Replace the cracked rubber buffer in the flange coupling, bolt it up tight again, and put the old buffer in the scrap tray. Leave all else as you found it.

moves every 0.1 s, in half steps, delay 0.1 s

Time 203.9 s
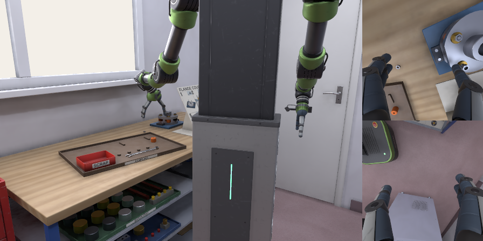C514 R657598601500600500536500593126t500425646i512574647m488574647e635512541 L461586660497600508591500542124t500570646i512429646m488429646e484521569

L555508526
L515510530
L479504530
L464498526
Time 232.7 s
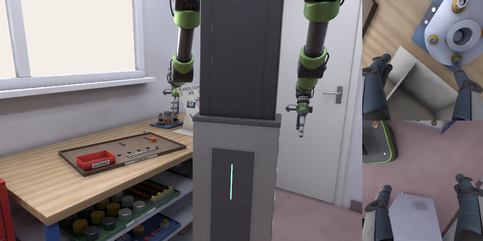C514 R658599601500600500536500593126t500425646i512574647m488574647e635512541 L492584670497597477512523597125t500572646i512429646m488429646e501517580

L455498481
L458492459
L474492440t500494502
L514490441t500492503
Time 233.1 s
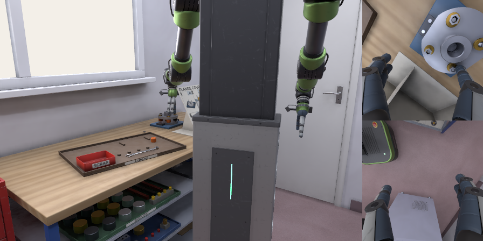C514 R657599601500600500536500593126t500425646i512574647m488574647e635512541 L484584666497598479512522597126t500576644i512429646m488429646e498520575

L551492465t500493502
L558496521t500497501
L538504561t500501500
L506506558
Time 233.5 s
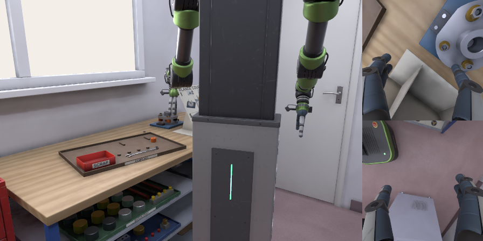C514 R657598600500600500536500593126t500425646i512574647m488574647e635512541 L491583664497598478512522597123t500570646i512429646m488429646e501520576

L480506525
L462502495
L455496481
L457492460
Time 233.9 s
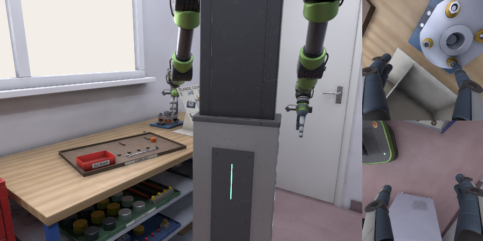C514 R658599601500600499536500593126t500425646i512574647m488574647e635512541 L489584671497598478513522597126t500576644i512429646m488429646e499517579

L472490439t500494502
L497490434t500492503
L518488447t500493502
L522488469t500497501
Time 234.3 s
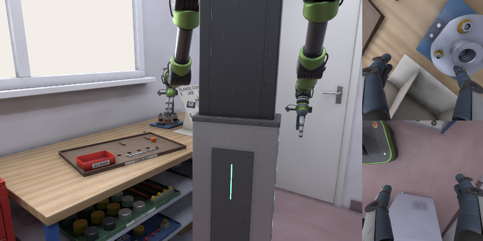C514 R657598601500600500536500593126t500425646i512574647m488574647e635512541 L485583661497598479512522597124t500571646i512429646m488429646e499524570

L516492484t500501500
hold
hold
hold
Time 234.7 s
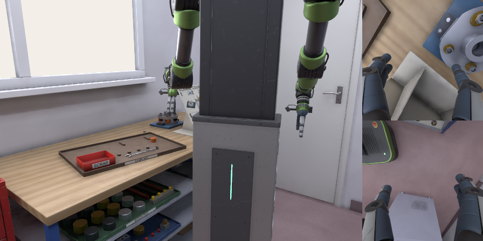C514 R658599601500600500536500593126t500425646i512574647m488574647e635512541 L487582660497598478512522597125t500571646i512429646m488429646e500525569

L501496496
hold
hold
hold
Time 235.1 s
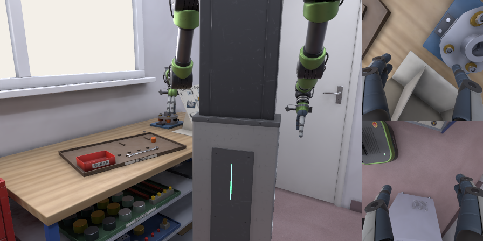C514 R657599601500600500536500593126t500425646i512574647m488574647e635512541 L487582659497598478512522597125t500572646i512429646m488429646e500525569

hold
hold
L518500505
L535502517
L536506550
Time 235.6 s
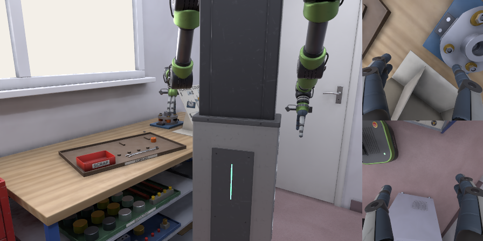C514 R657599601500600500536500593126t500425646i512574647m488574647e635512541 L488582660497597478512522597125t500572646i512429646m488429646e501524570

L524510573
L502508560
L481506523
L463502496
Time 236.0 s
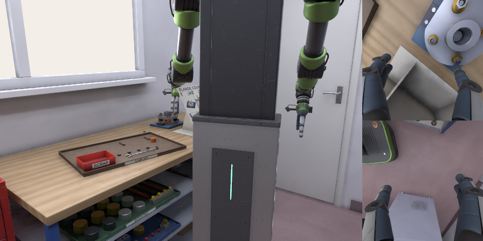C514 R658599601500600500536500593126t500425646i512574647m488574647e635512541 L491584670497597477512523597125t500572646i512429646m488429646e501517580

L454498482
L456492462
L474492440t500494502
L515492440t500492503
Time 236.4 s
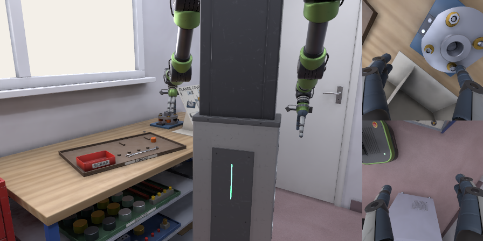C514 R658599601500600500536500593126t500425646i512574647m488574647e635512541 L485583668497598479513521597126t500578643i512429646m488429646e498520575

L552492463t500493502
L557494520t500498500
L538502561t500501500
L506506558
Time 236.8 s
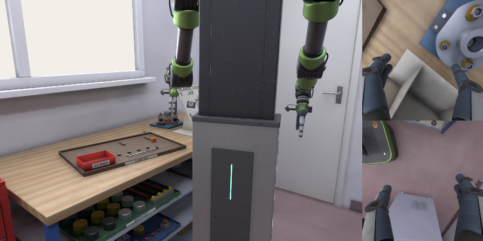C514 R657598600500600500536500593126t500425646i512574647m488574647e635512541 L491583664497598478512522597123t500570646i512429646m488429646e501520575

L480506525
L462504495
L454498482
L457492460
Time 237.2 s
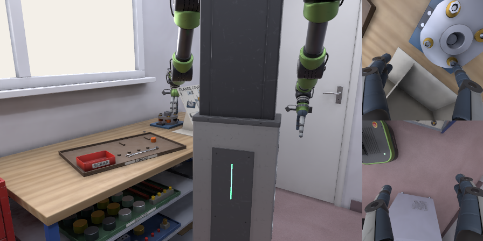C514 R658599601500600499536500593126t500425646i512574647m488574647e635512541 L489584670497597478513522597126t500576644i512429646m488429646e499517579

L474490440t500494502
L515490440t500492502
L551492465t500494502
L558496521t500498500
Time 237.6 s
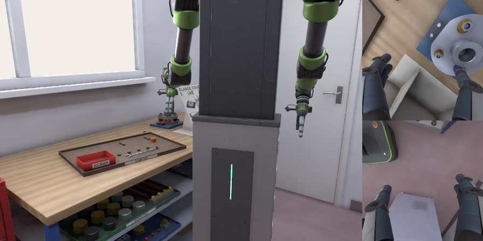C514 R657598601500600500536500593126t500425646i512574647m488574647e635512541 L486583663497598479512522597124t500571645i512429646m488429646e500523571

L538504561t500501500
L506506558
L480506525
L462502495
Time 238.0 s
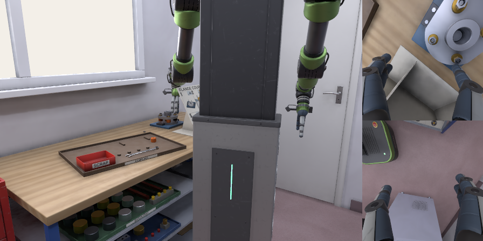C514 R658599601500600500536500593126t500425646i512574647m488574647e635512541 L492584670497597477512523597125t500571646i512429646m488429646e501517580

L455498481
L457492460
L474492440t500494502
L514492441t500492503
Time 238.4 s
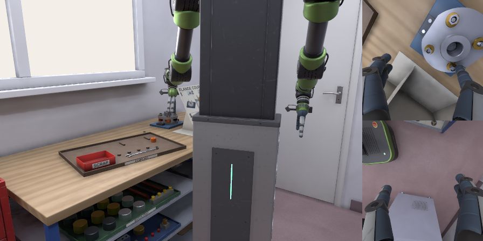C514 R657599601500600500536500593126t500425646i512574647m488574647e635512541 L485583668497598479513521597126t500577643i512429646m488429646e498520575

L551492465
L558496521t500499501
L538504561t500501500
L506506558
